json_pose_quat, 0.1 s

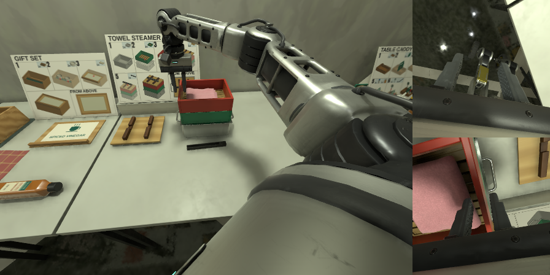R 579 -313 193, 0 0 -100, 58 82 0, 27. L 330 265 232, 0 0 -100, 23 -97 0, 55. Base. Head -40 46. Camera 102 -52 457, 53 -45 -72, -64 -77 0
{"right": {"position": [0.579, -0.313, 0.193], "rotation": [0.000, 0.303, 0.953, -0.002], "gripper": 0.027}, "left": {"position": [0.330, 0.265, 0.232], "rotation": [0.001, 0.993, 0.114, 0.000], "gripper": 0.055}, "base": [0.000, 0.000, 0.000], "head": [-0.699, 0.801]}

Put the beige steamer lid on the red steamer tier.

{"right": {"position": [0.582, -0.302, 0.219], "rotation": [0.012, 0.302, 0.953, -0.002]}}
